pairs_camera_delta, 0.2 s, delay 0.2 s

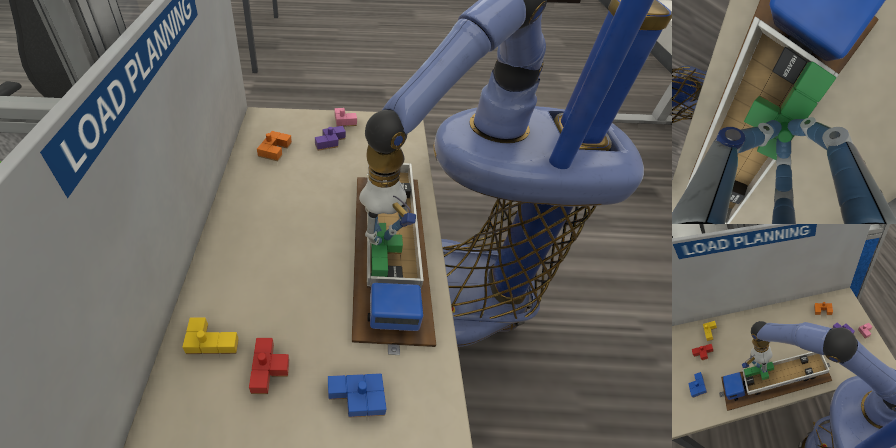R 97 22 932, 4 73 68, -100 0 6, 10, tips 0 -12 146, 12 7 146, -11 6 145. Base. Camera 803, 1 -69 -72

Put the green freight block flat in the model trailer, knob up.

position x=+0 y=+7 z=+6 rotation rx=+0.1 ry=+0.0 rz=+0.1 grip=-10 thumb thumb_x=+0 thumb_y=+15 thumb_z=-8 index index_x=-19 index_y=-13 index_z=-13 middle middle_x=+17 middle_y=-9 middle_z=-11 | base forward=+0 left=+0 turn_left=+0.0
